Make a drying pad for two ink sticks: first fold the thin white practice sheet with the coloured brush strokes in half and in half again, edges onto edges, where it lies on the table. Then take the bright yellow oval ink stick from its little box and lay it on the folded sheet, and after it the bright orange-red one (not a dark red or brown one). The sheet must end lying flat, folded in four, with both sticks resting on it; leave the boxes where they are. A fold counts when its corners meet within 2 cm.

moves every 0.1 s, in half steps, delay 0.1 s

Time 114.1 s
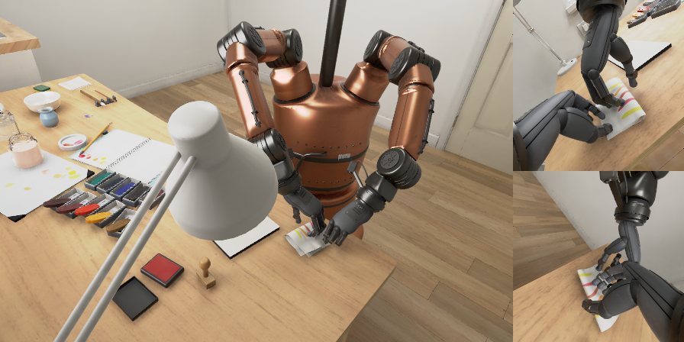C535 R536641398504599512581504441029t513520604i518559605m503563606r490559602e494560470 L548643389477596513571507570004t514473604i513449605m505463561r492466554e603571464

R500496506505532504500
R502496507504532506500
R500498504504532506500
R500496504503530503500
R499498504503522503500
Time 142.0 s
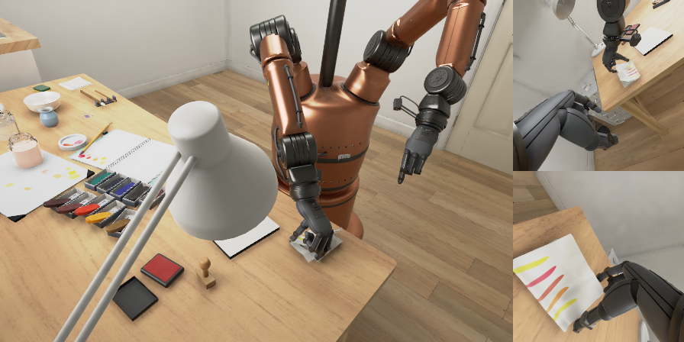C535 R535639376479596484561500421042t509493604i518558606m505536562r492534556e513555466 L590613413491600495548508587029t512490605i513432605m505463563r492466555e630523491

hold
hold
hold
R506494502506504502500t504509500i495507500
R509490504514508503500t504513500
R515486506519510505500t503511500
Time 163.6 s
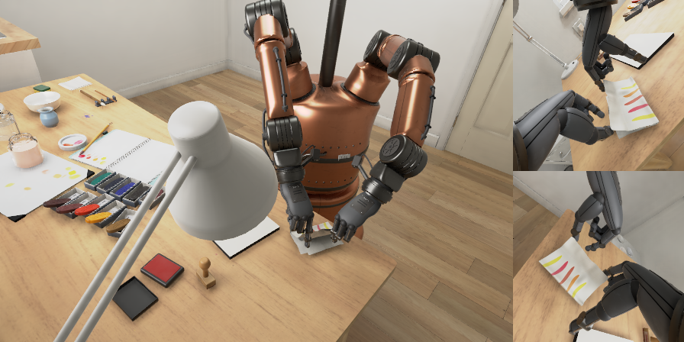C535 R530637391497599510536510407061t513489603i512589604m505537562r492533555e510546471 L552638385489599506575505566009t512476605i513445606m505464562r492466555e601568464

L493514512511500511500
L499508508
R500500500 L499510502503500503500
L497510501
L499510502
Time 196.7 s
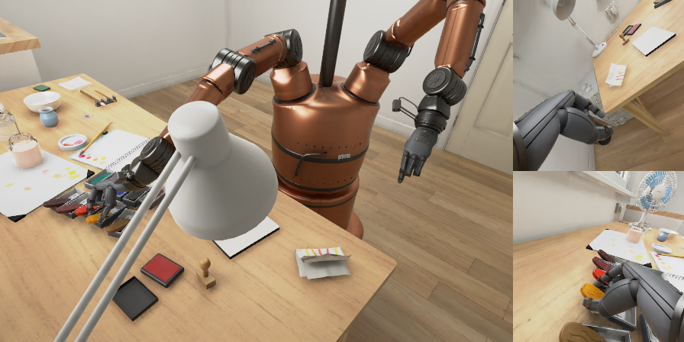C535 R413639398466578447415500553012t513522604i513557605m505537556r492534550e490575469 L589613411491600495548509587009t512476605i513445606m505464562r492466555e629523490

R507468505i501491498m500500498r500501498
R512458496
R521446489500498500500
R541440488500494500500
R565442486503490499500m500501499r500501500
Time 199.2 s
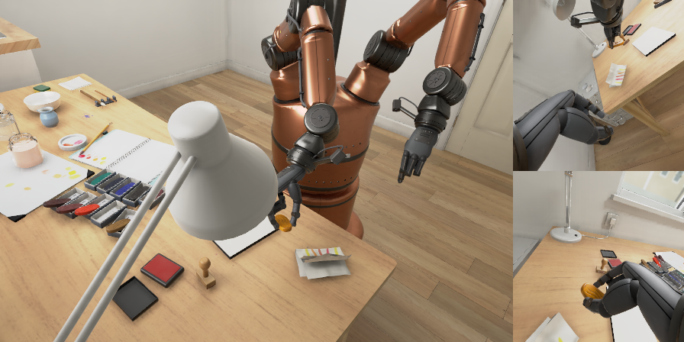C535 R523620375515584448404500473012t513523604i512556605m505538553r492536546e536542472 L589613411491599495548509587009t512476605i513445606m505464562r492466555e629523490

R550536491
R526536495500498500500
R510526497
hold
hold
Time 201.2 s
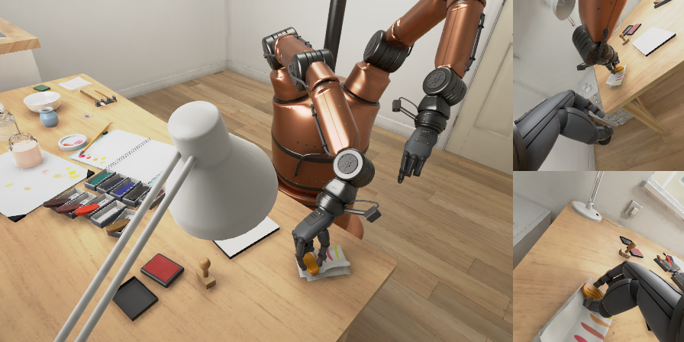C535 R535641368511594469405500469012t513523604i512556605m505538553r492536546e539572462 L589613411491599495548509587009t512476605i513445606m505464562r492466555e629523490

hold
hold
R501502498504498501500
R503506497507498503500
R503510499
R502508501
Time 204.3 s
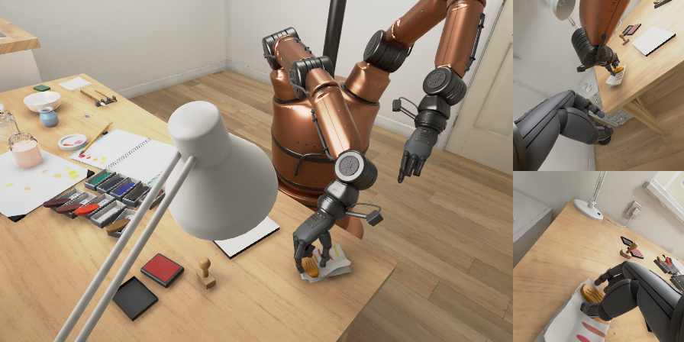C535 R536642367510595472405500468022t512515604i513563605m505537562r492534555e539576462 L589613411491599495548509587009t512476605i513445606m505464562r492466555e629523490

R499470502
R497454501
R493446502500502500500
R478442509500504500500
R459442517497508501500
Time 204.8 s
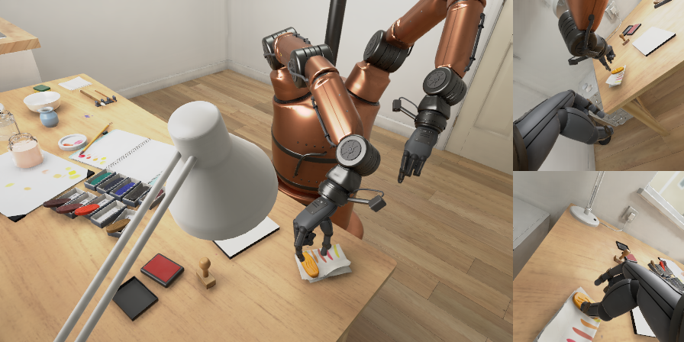C535 R534631368510595472405500469022t512515604i513563605m505537562r492534555e538569462 L589613411491599495548509587009t512476605i513445606m505464562r492466555e629523490

R438444523494512500500
R422452530492514499500
R407470536491516501500e466432523
R400490539491518501500e469448520
R400498539491518501500e468460518
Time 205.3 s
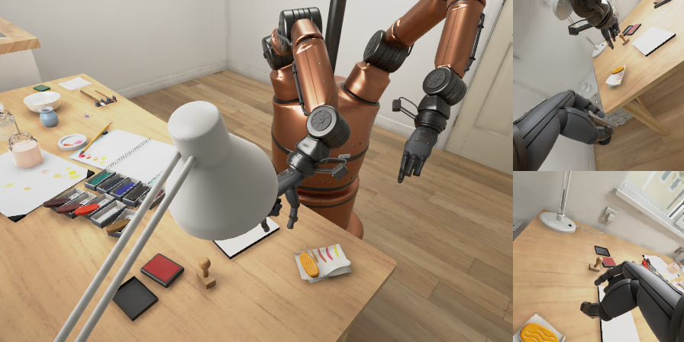C535 R511620376505593463402498482022t512515604i513563605m505537562r492534555e527547469 L589613411491599495548509587009t512476605i513445606m505464562r492466555e629523490

R400498539491518501500e468466518
R400500539491518501500e468474516
R400500539491518501500e469478514
R400500539491520501500e472482513
R398498538491520501500e470486510
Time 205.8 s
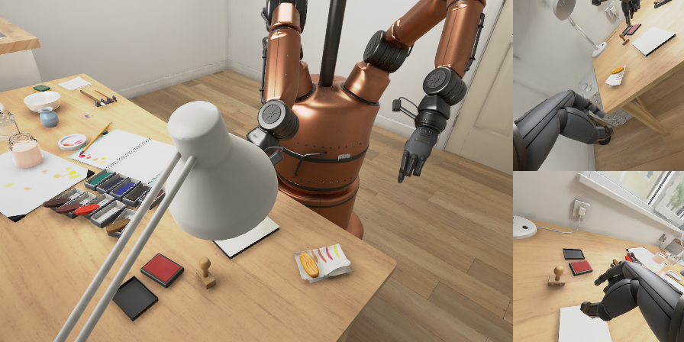C535 R486620385498590456400497498022t512515604i513563605m505537562r492534555e520540472 L589613411491599495548509587009t512476605i513445606m505464562r492466555e629523490

R398500538491518501500e470490510
R400498539489518500500
R400500539489518500500
R400500537491518501500
R400500537491518501500
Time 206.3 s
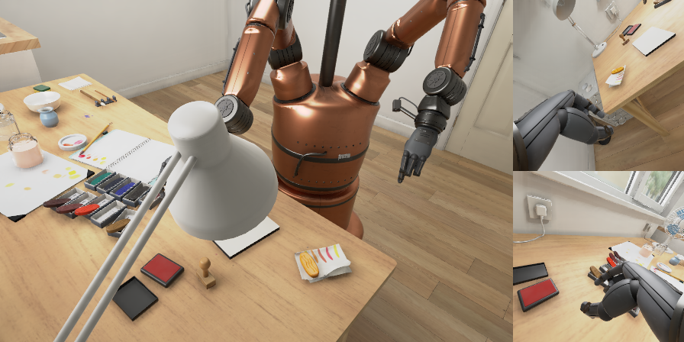C535 R455620397489585448402497518022t512515604i513563605m505537562r492534555e510538475 L589613411491599495548509587009t512476605i513445606m505464562r492466555e629523490

R400498539491518501500
R400498539491518501500e470512501
R400500539489518502500e468516501
R402510538491516501500e462524498
R405520537494514500500e458530499
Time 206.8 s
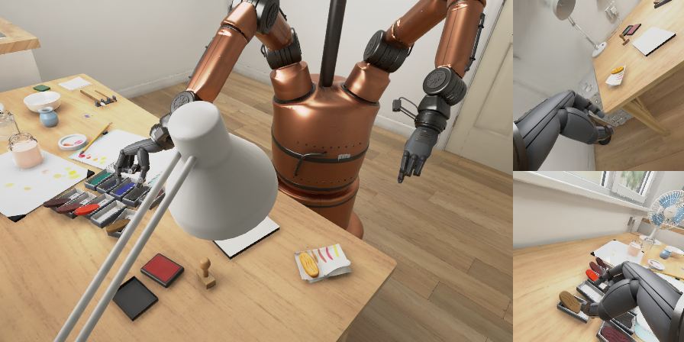C535 R428621407479580444406499534022t512515604i513563605m505537562r492534555e500542476 L589613411491599495548509587009t512476605i513445606m505464562r492466555e629523490

R413530531496510500500
R425534527496506500500
R445532522497504501500
R459522517
R479512509
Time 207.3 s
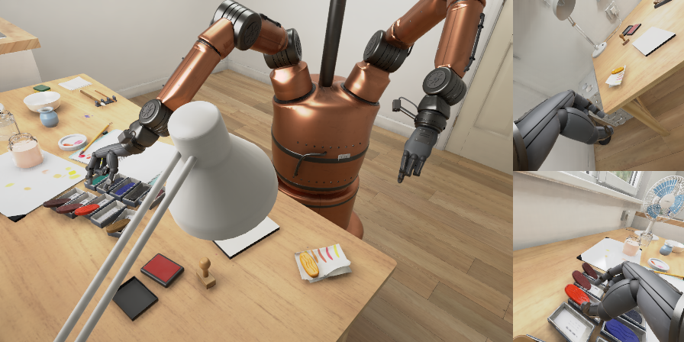C535 R409629414476578443408500539022t512515604i513563605m505537562r492534555e490551476 L589613411491599495548509587009t512476605i513445606m505464562r492466555e629523490

hold
R500498500
hold
R499500497
R492504486500502500500
R487508474
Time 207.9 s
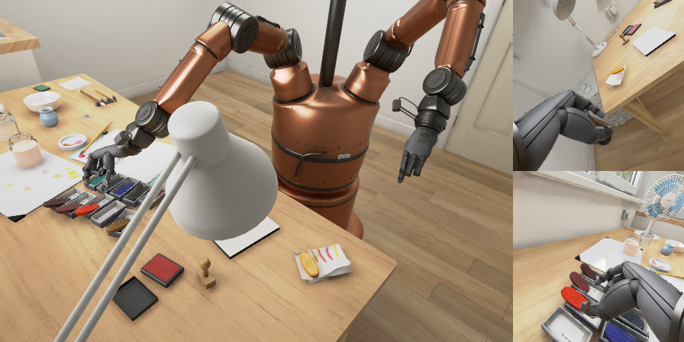C535 R408629414475578443408500539022t512515604i513563605m505537562r492534555e488553476 L589613411491599495548509587009t512476605i513445606m505464562r492466555e629523490

R484518464497502501500
R484524464
R488528474
R492524486
R498514493
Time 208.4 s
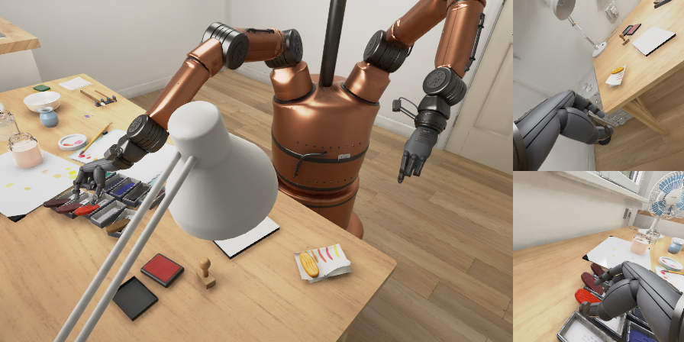C535 R404635406474578442409500541022t512515604i513563605m505537562r492534555e483565474 L589613411491599495548509587009t512476605i513445606m505464562r492466555e629523490

hold
hold
hold
R500502500
R499506497501500498500
R499508497501502498500
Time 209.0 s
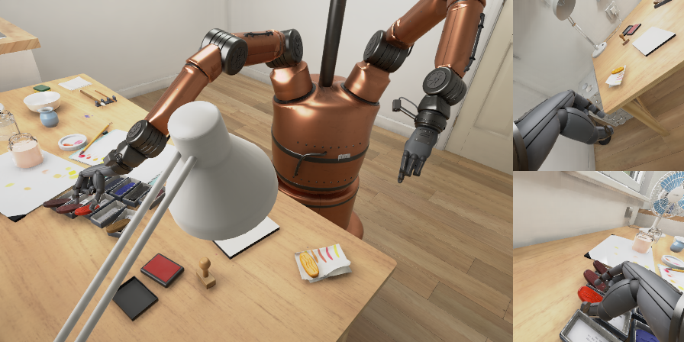C535 R404637405474578442409500541022t512515604i513563605m505537562r492534555e483567474 L589613411491599495548509587009t512476605i513445606m505464562r492466555e629523490

R497508497
R500510496
R499510497
R499506497
hold
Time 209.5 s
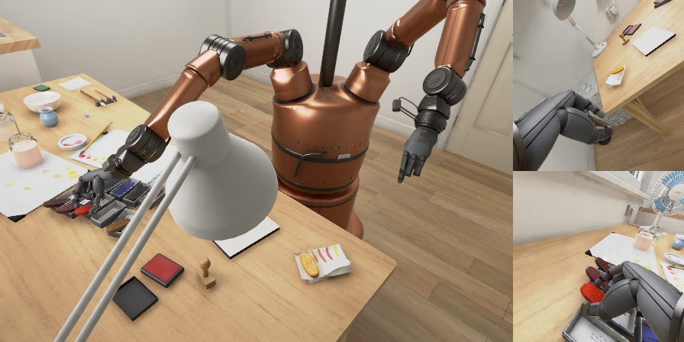C535 R403639404474578443409500541022t512515604i513563605m505537562r492534555e482570474 L589613411491599495548509587009t512476605i513445606m505464562r492466555e629523490

R500500500
hold
hold
Rt500505500i500495500
hold
Ri500495500
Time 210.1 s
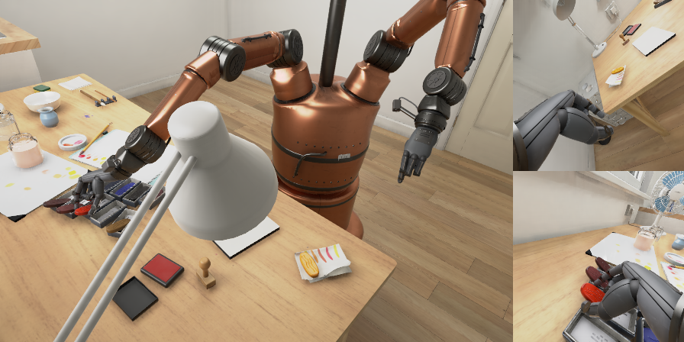C535 R403639404474578443409500541017t513518604i513560605m505537562r492534555e482570474 L589613411491599495548509587009t512476605i513445606m505464562r492466555e629523490

Rt500504500i500495500
Ri500495500
Rt500504500i500495500
Rt500503499i500496499
Rt501507498i501493497m500500498r500500498
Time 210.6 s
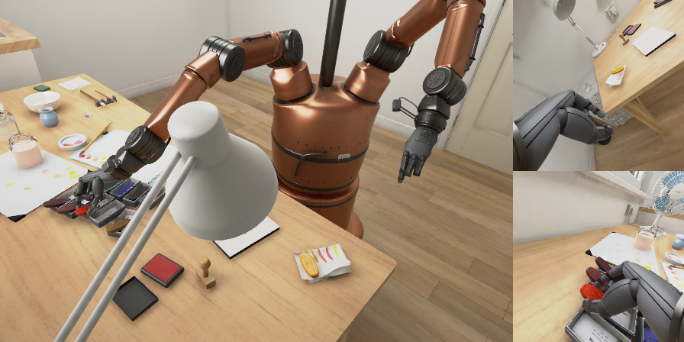C535 R403639404474578443409500541013t513521605i513556606m505537562r492534555e482570474 L589613411491599495548509587009t512476605i513445606m505464562r492466555e629523490

Rt501511497i502489496m500500497
Rr500500497
Rm500500497
Rr500500498
Rm500500497r500500498
hold
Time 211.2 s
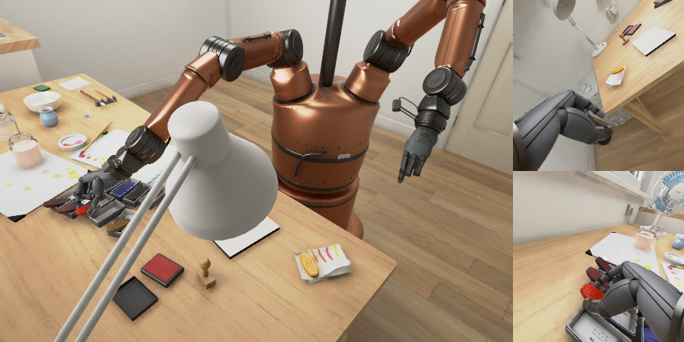C535 R403640404474578443409500541012t513521604i514555605m506537557r492534551e482570474 L589613411491599495548509587009t512476605i513445606m505464562r492466555e629523490

Rm500500497r500500498
R501494503
R502486505m500500498r500500498
R504474506
R507466505
R513458499500498500500i501490498m500501499r500501499
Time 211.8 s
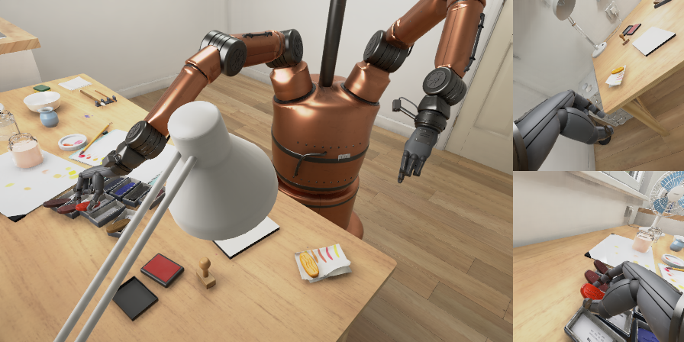C535 R404635405474578443409500542012t513521604i514555605m506537554r492534549e483565475 L589613411491599495548509587009t512476605i513445606m505464562r492466555e629523490

R523448490
R540440485502496501500
R565440482504490500500e540436500
R584450481504486500500i501490497r500501499
R596466479504484500500
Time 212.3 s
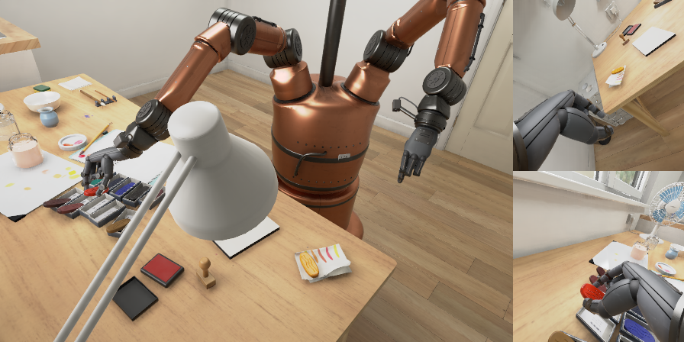C535 R416621401477579443407500536012t513521604i513555605m506538553r492535548e488554475 L589613411491599495548509587009t512476605i513445606m505464562r492466555e629523490

R600482478504484500500
R601492476504484500500
R605498476506482500500
R605498478506482500500
R603498477504484500500e550482498
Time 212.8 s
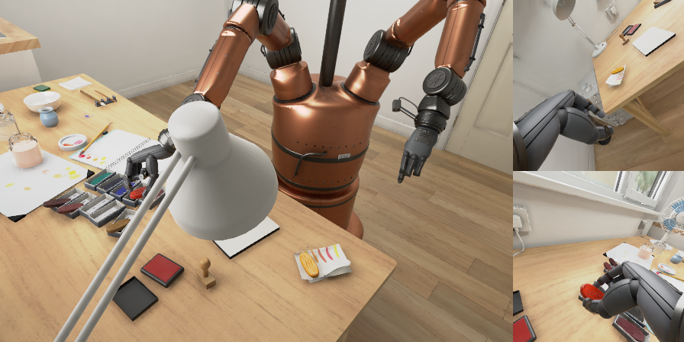C535 R447618394487582444402498519012t513521604i513555605m506538553r492536547e504541475 L589613411491600495548509587009t512476605i513445606m505464562r492466555e629523490

R603500477505484498500e548486497
R603500477507482498500
R603498477506482500500
R605500478504482500500
R605500478504482500500
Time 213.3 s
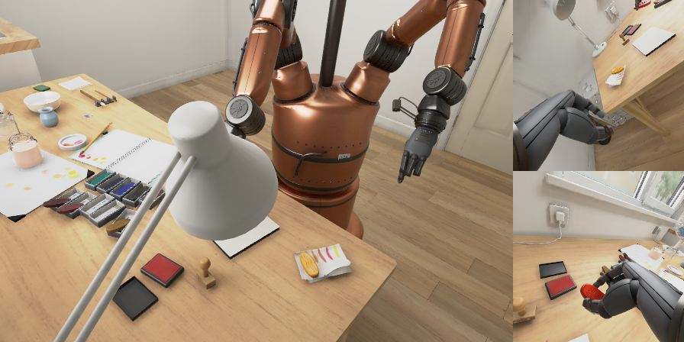C535 R473618388496584446400498504012t513521604i513555605m506538553r492536547e514538474 L589613411491599495548509587009t512476605i513445606m505464562r492466555e629523490

R604498475504482500500
R604498475506482500500
R604500475506482500500e538506495
R603500477504484500500e541510494
R603498477504484500500e536512494
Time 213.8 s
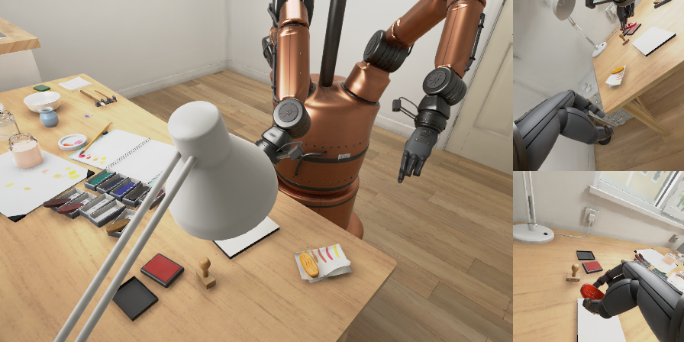C535 R505618381505587451401498486012t513521604i513555605m506538553r492536547e526539473 L589613411491600495548509587009t512476605i513445606m505464562r492466555e629523490

R605498478504482500500e533514493
R603498477504482500500e533518491
R604498475504482500500e534524489
R601508476504484500500e535532486
R598522477504486500500e539544483
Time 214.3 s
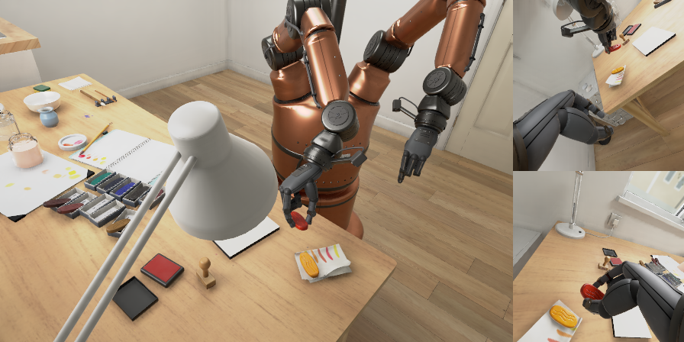C535 R533619374513589457405499470012t513521604i513555605m506538553r492536547e536545470 L589613411491599495548509587009t512476605i513445606m505464562r492466555e629523490

R589536480503488499500e539552483
R572548485503492499500e536558484
R549550489
R526544495500498500500
R509532499
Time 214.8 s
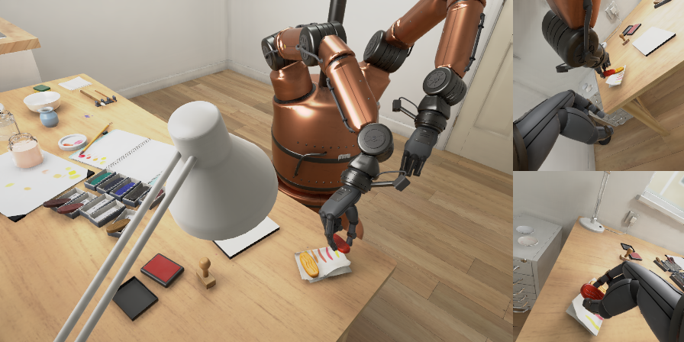C535 R550631371516590460407500464012t513521604i513555605m506538553r492536547e544559466 L589613411491599495548509587009t512476605i513445606m505464562r492466555e629523490

hold
R500502500
hold
hold
R498512499502500501500
R499524497504500501500
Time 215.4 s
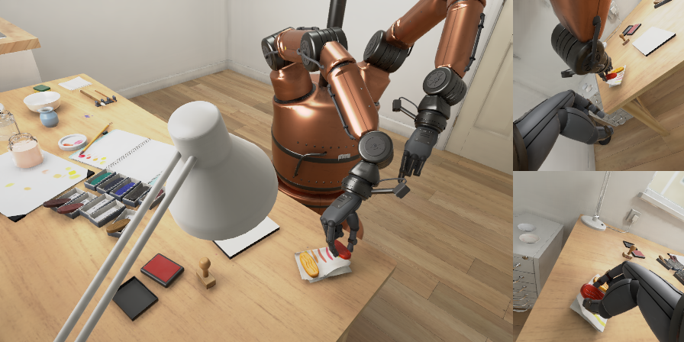C535 R551633371516590460407500464012t513521604i513555605m506538553r492536547e544560466 L589613411491599495548509587009t512476605i513445606m505464562r492466555e629523490

R500526496507500503500
R500520494511498504500
R502518494515498506500
R501516496515500506500
R501510498509500504500
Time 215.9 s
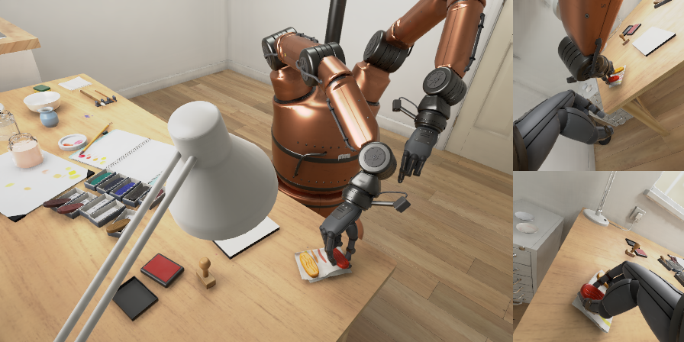C535 R550639369513594468407500463012t513521604i513555605m506538553r492536547e545570464 L589613411491599495548509587009t512476605i513445606m505464562r492466555e629523490

hold
hold
hold
R502500501
R502502501502502501500
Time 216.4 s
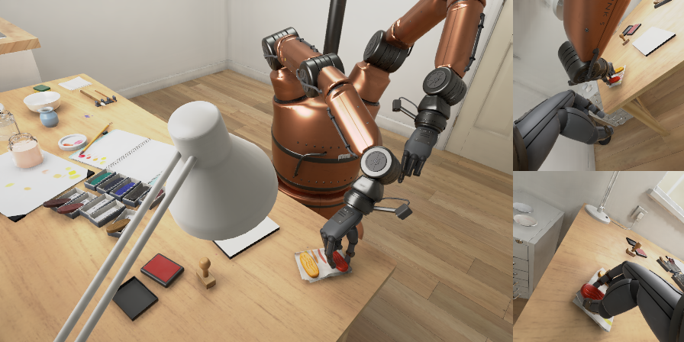C535 R550640369511595472407500463012t513521604i513555605m506538553r492536547e545575463 L589613411491599495548509587009t512476605i513445606m505464562r492466555e629523490

R502506501504502501500
R500508500
R500508500t501511498i501489497
R499506502
R499508502
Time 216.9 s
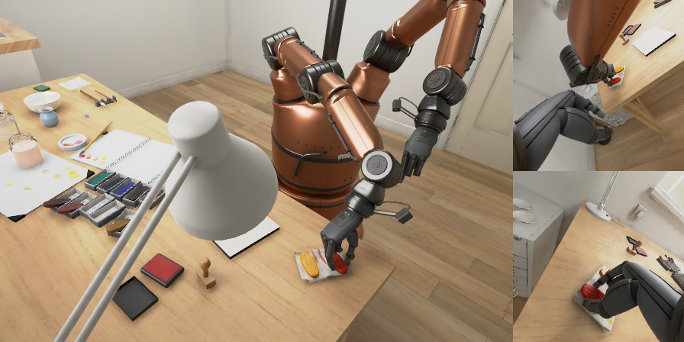C535 R551643370511596473407500464012t513521604i513555605m506538553r492536547e546580463 L589613411491599495548509587009t512476605i513445606m505464562r492466555e629523490

R500508500
R500508500
R500498500t501512497i502488497
hold
hold
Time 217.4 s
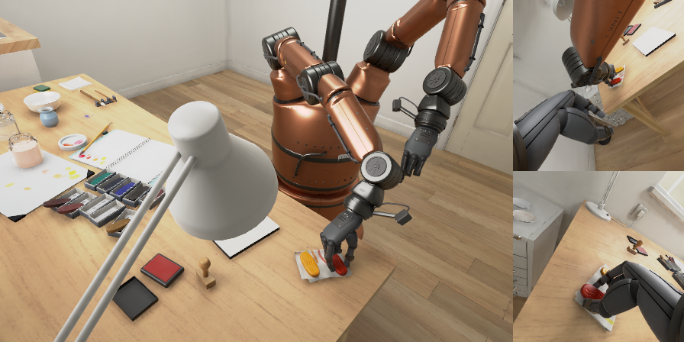C535 R551643369511596473407500464012t513521604i513555605m506538553r492536547e546581463 L589613411491599495548509587009t512476605i513445606m505464562r492466555e629523490

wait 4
Rt501508498i501493498m500500502r500499502
Rt500499500i500502500m500499506r500499504
Rt500495500i500508500m500499508r500500506
Rt500494500i500508500r500500506
Rt500494500i500508500m500500504r500499504
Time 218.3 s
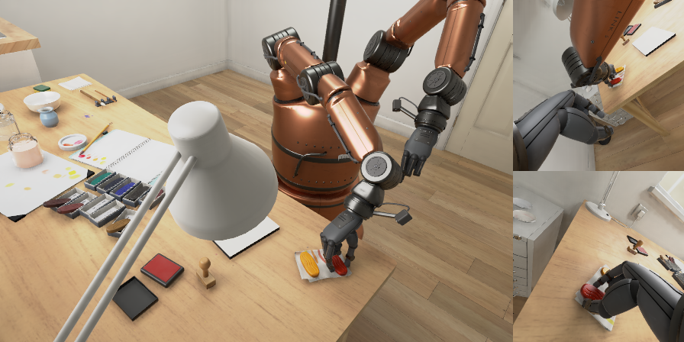C535 R551643369511596473407500464016t513519604i513559605m506537559r492535552e546581463 L589613411491599495548509587009t512476605i513445606m505464562r492466555e629523490

Rt500497500r500499503
hold
Rt500501500
hold
hold
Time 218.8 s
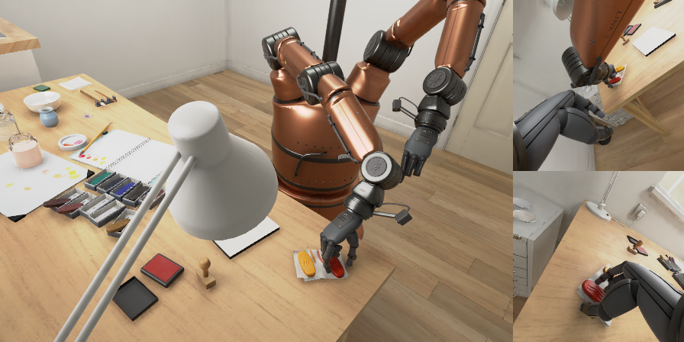C535 R551643369511596473407500464023t513515604i513565605m506537562r492534556e546581463 L589613411491599495548509587009t512476605i513445606m505464562r492466555e629523490

hold
R500498500i499500499
Ri499499499
R499498502
Ri500499500
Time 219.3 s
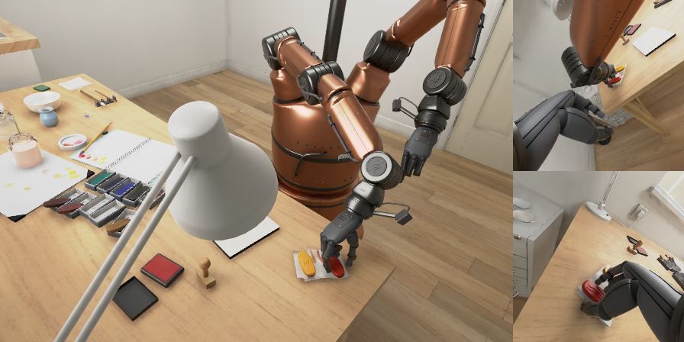C535 R551643369511596473407500464022t513516604i512564605m506537562r492534556e546580463 L589613411491599495548509587009t512476605i513445606m505464562r492466555e629523490

Ri501499501
hold
hold
hold
R500488500t500495500i500505500 Lt501504500i500497500
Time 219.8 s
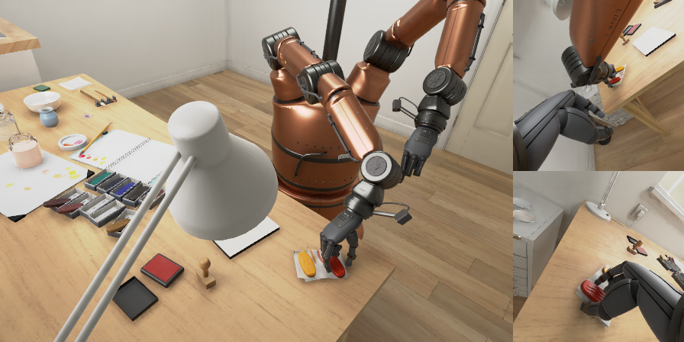C535 R550643370511596473407500464022t513516604i513563605m506537562r492534556e546580463 L589613411491599495548509587009t512476605i513445606m505464562r492466555e629523490

R500474500t500487500i500512500 Lt501515500i500485500
R502462501t500488500 Lt500520500i500480500
R499456502
R493452506502498501500 Lt500509499m501500500
R484454513503494503500
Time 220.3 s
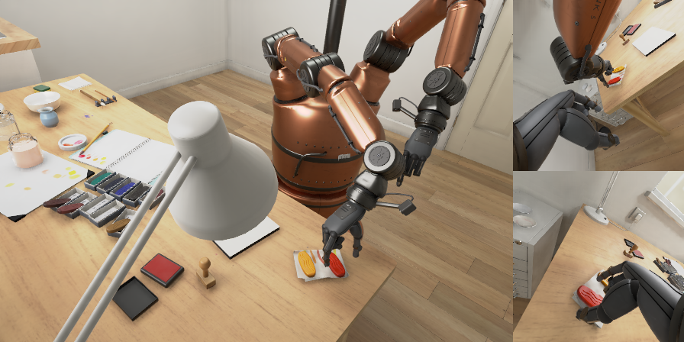C535 R550635370511596473407500464039t513504604i513575606m506537562r492534556e544571464 L589613411491599495548509587038t512495605i513426606m505463562r492466555e629523490

R469458527502488505500
R454460538504482506500
R443460549508478507500
R434460556509474510500
R433460558507472509500e451408544
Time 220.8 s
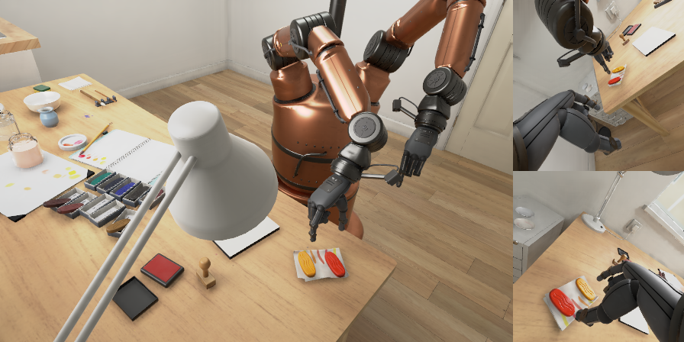C535 R539623379509597479414497450040t513503604i513575606m506537562r492534556e532544470 L589613411491599495548509587040t513497604i513425606m506463562r492466555e629523490

R435460559507474509500
R439462554509476510500
R446468546507478509500
R456474537506484507500
R468480528505488504500
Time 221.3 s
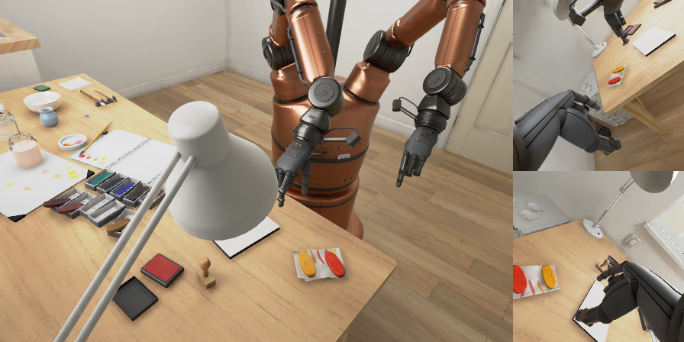C535 R524614392504599486427493432040t513503604i513575606m506537562r492534556e523529480 L589613411491599495548509587040t513497604i513425606m506463562r492466555e629523490

R484490515
R496496505
hold
hold
hold
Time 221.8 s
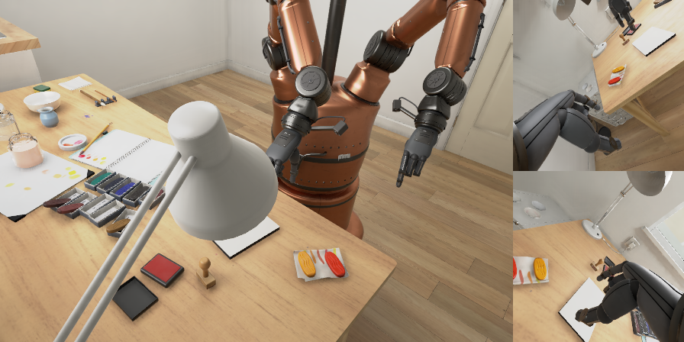C535 R520612396503599488431494428040t513503604i513575606m506537562r492534556e519526484 L589613411491599495548509587040t513497604i513425606m506463562r492466555e629523490

R500500500
hold
L499498502
hold
hold
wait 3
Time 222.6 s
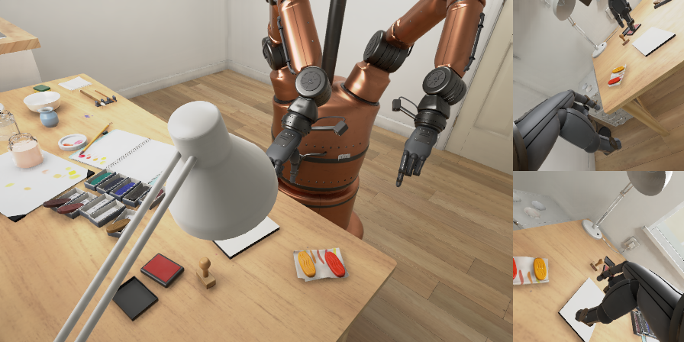C535 R520612396503599488431494428040t513503604i513575606m506537562r492534556e519526484 L589613411491599495548509587040t513497604i513425606m506463562r492466555e629523490

hold
hold
hold
hold
